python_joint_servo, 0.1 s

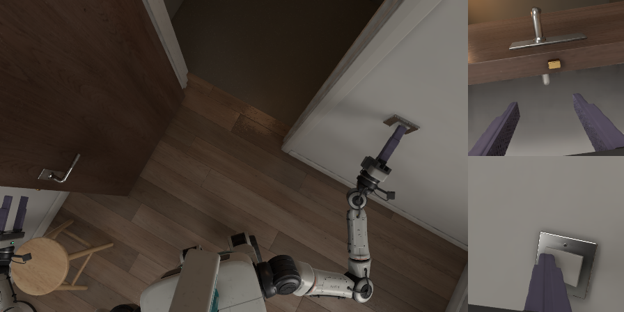R joints -46 47 57 117 -39 -33 4, 368 -724 471, 66 -67 34, 24 -24 -94, 0. L joints 76 85 -116 58 41 65 142, 520 597 282, 90 -43 0, 0 0 -100, 80. Torso joints 378. Camera 285 -158 1516, 14 -4 -99, -27 -96 0
right.servo_j([-0.810, 0.823, 1.002, 2.037, -0.688, -0.581, 0.078])
right.gripper.move(0.000)
left.servo_j([1.326, 1.490, -2.033, 1.013, 0.724, 1.138, 2.480])
left.gripper.move(0.080)
torso.move(0.378)

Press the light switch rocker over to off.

right.servo_j([-0.809, 0.819, 1.003, 2.040, -0.687, -0.579, 0.076])
